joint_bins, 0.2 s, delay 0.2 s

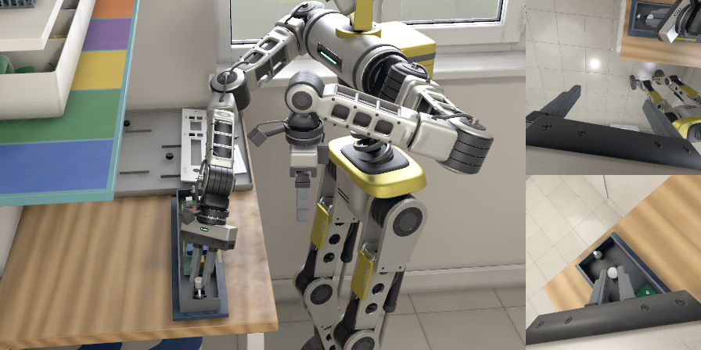R joints 71 -18 -102 46 65 -48 32, 509 206 54, 35 34 -87, 69 -72 0, 17. L joints 111 80 -90 111 -79 107 -172, 358 380 319, 0 0 -100, -42 -91 0, 110. Torso joints 478. Base. Camera 894 1469 1075, -33 -80 -51, -92 39 -1

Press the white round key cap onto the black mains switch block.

128 128 128 128 128 128 127 73 128 128 128 128 128 128 128 255 128 128 128 128
